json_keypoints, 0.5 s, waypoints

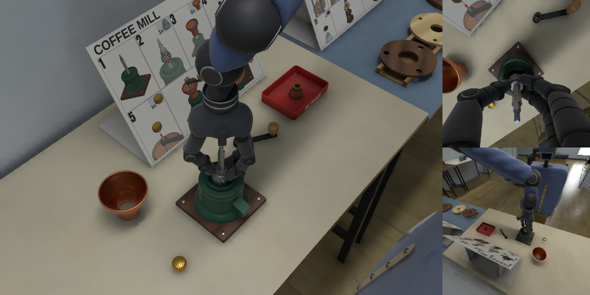R 505 29 130, 0 0 -100, -67 -75 0, 13, tips 0 -20 176, 15 15 177, -15 15 178. Camera 103 434 873, 45 -45 -77, -71 -70 0
{"arm": {"points": [504.6, 29.7, 249.6, 515.6, 41.6, 129.5, 493.5, 16.9, 129.6], "thumb": [0.0, -20.4, 176.0], "index": [15.2, 14.9, 177.5], "middle": [-15.2, 15.5, 177.6]}}

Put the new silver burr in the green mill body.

{"arm": {"points": [504.8, 30.4, 244.8, 511.5, 37.8, 124.8, 498.1, 22.9, 124.8], "thumb": [0.0, -12.6, 173.2], "index": [15.2, 9.7, 175.7], "middle": [-15.2, 8.5, 174.9]}}
